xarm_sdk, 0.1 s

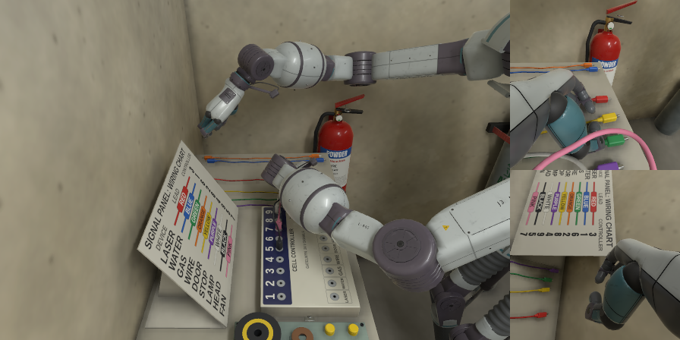R 892 -228 244, 45 -30 -84, 52 86 -3, 8, tips 24 38 133, 26 79 135, 9 54 93. L 545 -236 7, -59 -5 -81, -9 100 0, 8, tips 24 -38 133, 26 -79 136, 9 -54 93. Base. Camera 703 747 761, 5 -83 -56, -100 -4 -3
right.set_servo_cartesian([891.6, -228.2, 244.1, -178.2, 32.8, 150.0])
right.set_gripper_position(60)
right.move_thumb(24.4, 37.6, 133.2)
right.move_index(26.1, 78.7, 135.3)
right.move_middle(8.7, 54.2, 92.8)
left.set_servo_cartesian([545.4, -235.9, 6.7, -179.7, -36.0, -175.3])
left.set_gripper_position(61)
left.move_thumb(24.4, -37.7, 133.0)
left.move_index(26.5, -78.7, 135.6)
left.move_middle(8.7, -54.5, 92.8)
base.move(0.0, 0.0, 0.0)

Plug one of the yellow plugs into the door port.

right.set_servo_cartesian([891.7, -227.8, 244.3, -178.2, 32.8, 150.0])
right.set_gripper_position(62)
right.move_thumb(24.4, 37.7, 133.1)
right.move_index(26.0, 78.6, 135.3)
right.move_middle(8.7, 54.2, 92.9)
left.set_servo_cartesian([533.2, -236.9, 4.4, -179.6, -36.0, -175.3])
left.set_gripper_position(62)
left.move_thumb(24.9, -37.0, 133.9)
left.move_index(26.7, -79.0, 134.9)
left.move_middle(8.7, -54.5, 92.7)
base.move(0.0, -0.1, 0.0)
